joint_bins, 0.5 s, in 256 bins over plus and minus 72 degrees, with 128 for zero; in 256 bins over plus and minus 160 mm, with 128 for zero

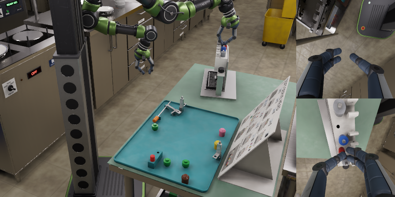R joints -33 46 52 -23 -76 -133, 660 119 1133, -13 3 -99, -97 22 14, 0, tips 0 -7 143, 12 10 146, -12 9 146. L joints 2 -27 109 0 -110 0, 249 227 910, 19 1 -98, -98 -4 -19, 20, tips 0 19 145, 12 -18 147, -12 -18 147. Torso joints 841. Base. Camera 260 -1524 1772, 0 86 -51, 100 0 0

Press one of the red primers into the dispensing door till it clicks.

128 128 131 128 126 127 20 128 124 130 128 128 128 128 128 128 128 128 128 128 128 128 42 128 128 128 128 128 128 128 128 128 128 128 128 128
